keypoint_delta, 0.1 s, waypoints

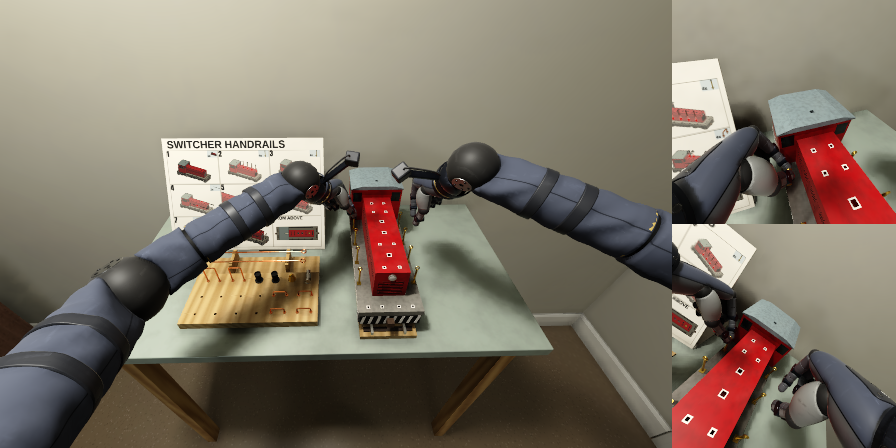R 179 402 495, -5 100 5, -2 -5 100, 4, tips 15 32 125, 16 60 125, 6 43 74, -10 40 66, -21 39 59. L 42 444 559, 53 85 1, 8 -4 -100, 0, tips 15 -41 124, 17 -54 126, 6 -43 68, -10 -41 61, -21 -40 55. Base. Camera 1377, 0 65 76, 100 0 0

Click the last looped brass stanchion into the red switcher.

R500500500500500495500499504t500500499i500500500m500500499r500500500l500500500 L500503501499500500499500500t501496499i500503498m500500501r500500500l500500500 B500500500
